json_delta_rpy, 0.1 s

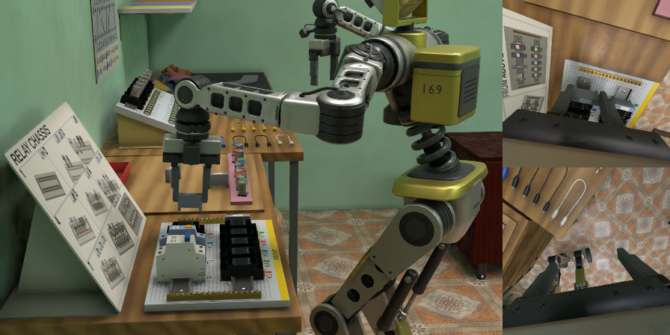R 384 -242 204, 0 0 -100, 0 -100 0, 110. L 247 566 87, 6 4 -100, -79 -61 -7, 47. Base. Camera -574 1546 515, 54 -79 -28, -83 -56 -1

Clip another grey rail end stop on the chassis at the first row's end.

{"left": {"position": {"x": -2.8, "y": 5.2, "z": -2.9}, "rotation": {"roll": 0.1, "pitch": -0.2, "yaw": 0.0}, "grip": 0.33}}
